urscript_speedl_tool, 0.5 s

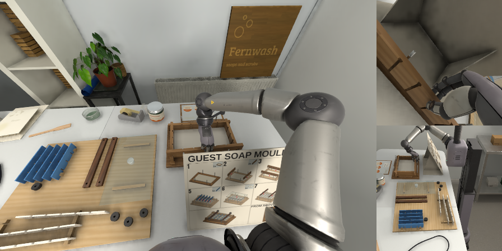R 80 473 286, -2 100 1, 11 2 -99, 9, tips 13 28 105, 21 49 105, 5 50 105, -9 36 47. Base. Head -6 49. Camera 564, 0 75 66, 100 0 0

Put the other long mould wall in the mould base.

speedl(in_tool([0.004, 0.000, 0.004, 0.00, 0.00, 0.00]), a=5)
rq_move(255)
set_thumb([0.000, 0.000, 0.000])
set_index([0.000, 0.000, 0.000])
set_middle([0.000, 0.000, 0.000])
set_ring([0.000, 0.000, 0.000])
set_base([0.000, 0.000, 0.000])
set_head([0.00, 0.00])
